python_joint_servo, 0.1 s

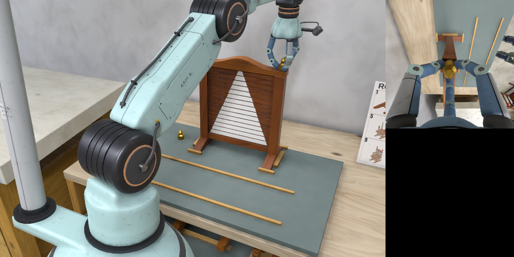R joints 13 47 38 2 90 -164, 634 -146 383, 0 0 -100, -87 50 0, 23, tips 0 -20 147, 16 9 147, -17 10 147. Torso joints 302. Base. Camera -459 -393 787, 77 40 -50, 45 -89 -3
arm.servo_j([0.233, 0.816, 0.659, 0.027, 1.565, -2.855])
arm.gripper.move(0.023)
arm.move_thumb(0.000, -0.020, 0.147)
arm.move_index(0.016, 0.009, 0.147)
arm.move_middle(-0.017, 0.010, 0.147)
torso.move(0.302)
base.move(0.000, 0.000, 0.000)

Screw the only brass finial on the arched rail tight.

arm.servo_j([0.233, 0.814, 0.661, 0.027, 1.564, -2.738])
arm.gripper.move(0.007)
arm.move_thumb(0.000, -0.013, 0.144)
arm.move_index(0.008, 0.005, 0.142)
arm.move_middle(-0.009, 0.005, 0.142)
